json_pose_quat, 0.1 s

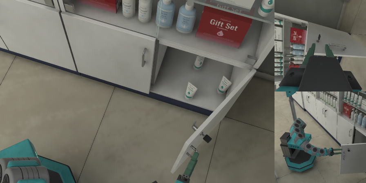R 661 -196 574, 80 55 -24, -10 -27 -96, 34. Camera 334 -356 1828, 19 35 -92, 90 -45 2
{"arm": {"position": [0.661, -0.196, 0.574], "rotation": [0.521, -0.724, 0.308, -0.331], "gripper": 0.034}}

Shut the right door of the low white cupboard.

{"arm": {"position": [0.691, -0.192, 0.571], "rotation": [0.534, -0.698, 0.346, -0.329]}}
